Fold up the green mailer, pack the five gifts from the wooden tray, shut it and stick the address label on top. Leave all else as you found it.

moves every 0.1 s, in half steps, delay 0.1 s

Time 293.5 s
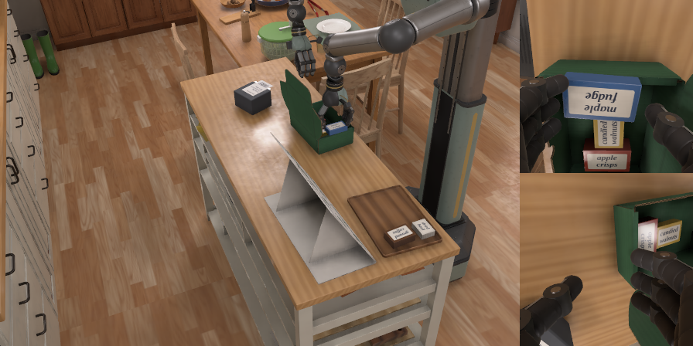C539 R519773749507592462535462414044t500469645i523530647m500530647r477530647e547675836 L541787677501600500406501465080t500546645i523458647m500448646r477448646e580680625

Lm500496500r500496500
Lm500496500r500496500
Lm500497500r500496500
Lm500497500
Lr500498500
hold
Lm500499500r500499500
hold
L505500497
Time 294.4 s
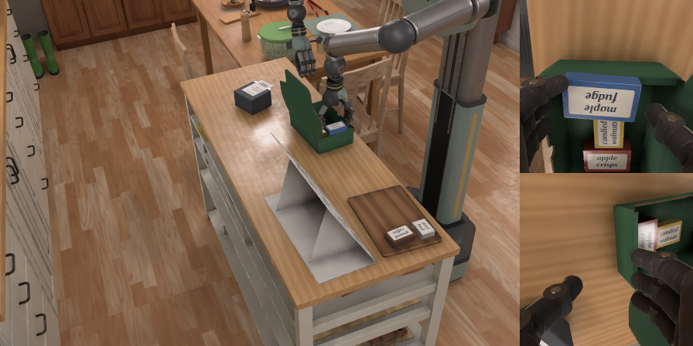C539 R519773749507592462535462414044t500469645i523530647m500530647r477530647e547675836 L541787677501600500406501465087t500546645i523458647m500441647r477441647e580680625

hold
hold
hold
hold
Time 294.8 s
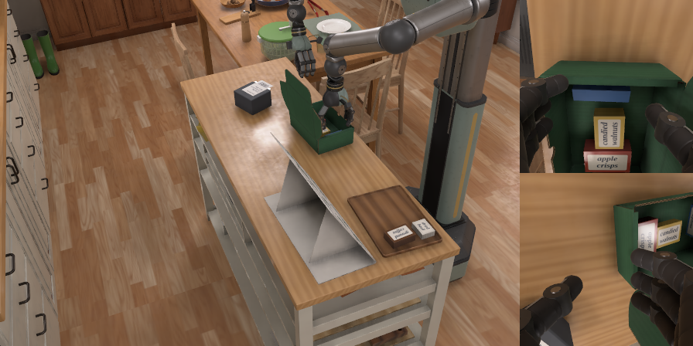C539 R519773749507592462535462414044t500469645i523530647m500530647r477530647e547675836 L542787676501600500406501465087t500546645i523458647m500441647r477441647e581681625

hold
hold
hold
L501508506497484499500t500505500i500493500m500502500r500502500
